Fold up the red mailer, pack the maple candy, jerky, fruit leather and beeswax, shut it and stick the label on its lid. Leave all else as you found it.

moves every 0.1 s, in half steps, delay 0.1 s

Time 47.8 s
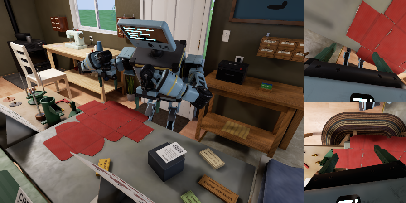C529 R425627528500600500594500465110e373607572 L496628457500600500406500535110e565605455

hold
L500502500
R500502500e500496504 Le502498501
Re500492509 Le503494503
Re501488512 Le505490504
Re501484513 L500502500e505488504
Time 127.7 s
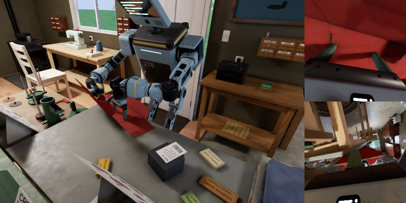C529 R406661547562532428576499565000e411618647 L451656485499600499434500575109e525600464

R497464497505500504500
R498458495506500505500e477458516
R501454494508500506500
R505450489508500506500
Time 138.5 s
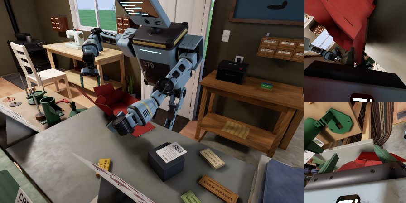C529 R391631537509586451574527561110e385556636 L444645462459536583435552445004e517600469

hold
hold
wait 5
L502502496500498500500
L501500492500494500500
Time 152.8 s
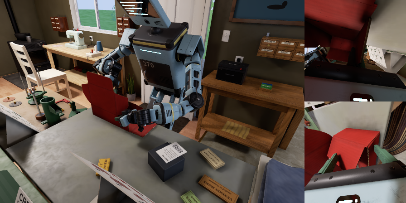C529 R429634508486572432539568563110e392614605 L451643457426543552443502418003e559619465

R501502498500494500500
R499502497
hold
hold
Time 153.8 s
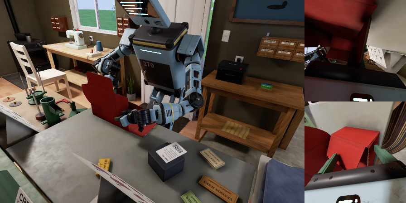C529 R429634507489574433535566567110e391612605 L451643457426543552443502418003e559619465

R503504493513490499500
R504506491513488499500
R503506493515490500500
R503508493515492500500
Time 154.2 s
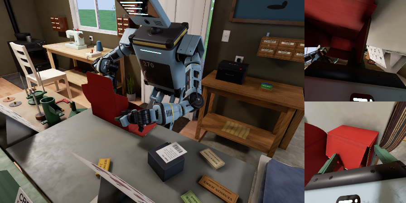C529 R430635506495580440530559575110e390610601 L451643457426543552443502418003e559619465

R503508493515492500500
R502508495517494501500
R502508495518496499500
R501508494518498499500
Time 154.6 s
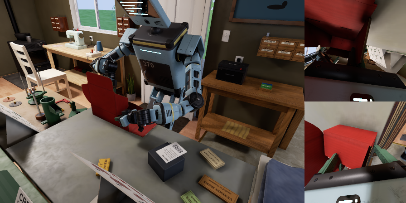C529 R430637505497587450526549583110e390609595 L451643457426543552443502418003e559619465

R501510494518498499500
R500508496518500499500
R500508496517502501500
R498508495516502503500
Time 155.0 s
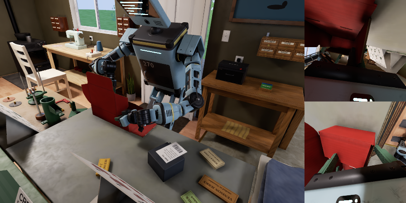C529 R431638504498592462526537589110e390608588 L451643457426543552443502418003e559619465

R498510495518502504500
R497508497518504504500
R499506497514504504500
R499506497509504504500
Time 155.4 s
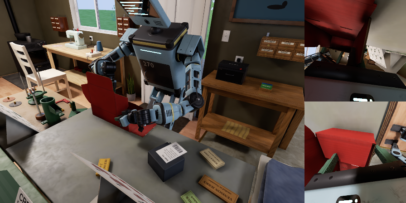C529 R430640504495596474527526593110e392608581 L451643457426543552443502418003e559619465

R499504497507502503500
hold
hold
hold
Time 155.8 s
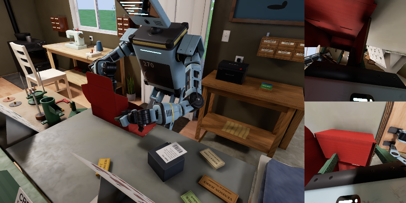C529 R431640504493597478527523593110e393607577 L451643457426543552443502418003e559619465

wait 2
R501502503503500497500
R504500506508498497500
R507498510514496498500e498486484
R507494510521496496500e494472473
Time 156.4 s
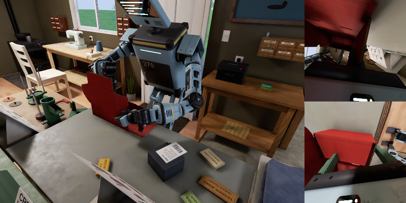C529 R431640504494598482527519594110e393607577 L451643457426543553443502418003e559619465

R503492508526494496500e495464467
R502490505526492496500e497462468
R500490504523494497500e499464469
R497490503522494499500e499466469
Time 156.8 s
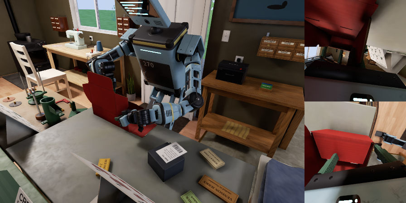C529 R432638506497600499523502597110e392600570 L451643457427543553442502418003e559618465

R497490503522492499500e500464470
R495490502522492499500e501462472
R493494501516486503500e499462478
R491498500508480506500e496462485
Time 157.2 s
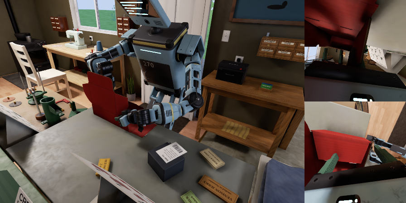C529 R431635507497599515516486598110e392592564 L451643457427543553442502418003e559619465

R489500500503476508500e493462490
R487500499500474509500e494462495
R487500499499472508500e493462497
R489500500498472510500e495464498
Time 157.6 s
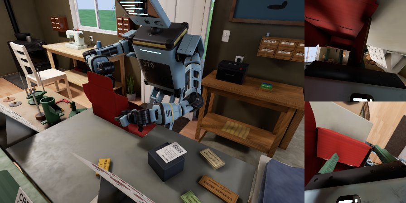C529 R428635507488598515499484599110e391583561 L451643458427543553442502418003e559619465

R488502501500474511500
R488500501500474509500
R490502502500472509500
R491502500499472508500
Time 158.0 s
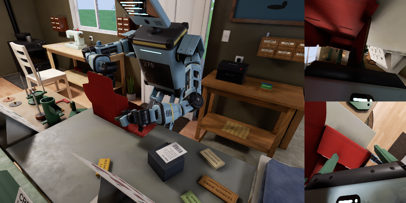C529 R426635507478597511480485597110e390578561 L451643458427543553442502419003e559619465

R490502498499472508500
R488502497498472505500
R489504495497474503500
R489504495495474502500
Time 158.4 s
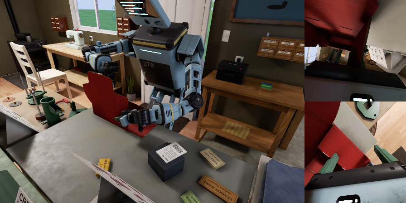C529 R424635506471596503460485591110e389577562 L451643458427543553442502419003e559619465

R490504493493472501500
R488502492493472501500
R488502492494474499500e488490521
R488504492494474499500
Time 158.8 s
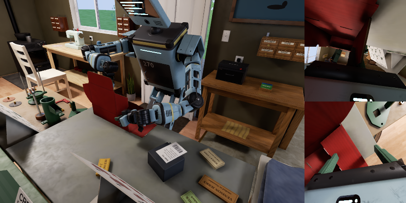C529 R421636505471595492442490581110e387577566 L451643458427543553442502419003e559619465

R490504493493472501500
R492504494493472501500e491510525
R491504496494474499500
R489504495496474500500
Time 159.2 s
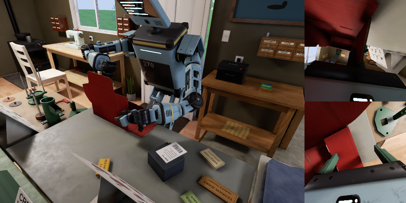C529 R419636503474595481426494567110e385576572 L451643458427543553442503419003e559619465

R491502496495480502500
R493502497497486501500
R496502498498492499500
hold
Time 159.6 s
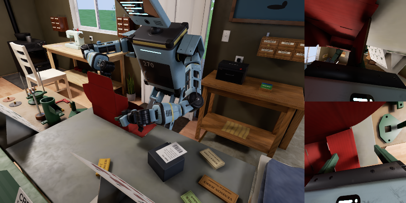C529 R418637502477594474418496557110e383576576 L451643458427543553442502418003e559619465

hold
hold
hold
R505510498497502497460
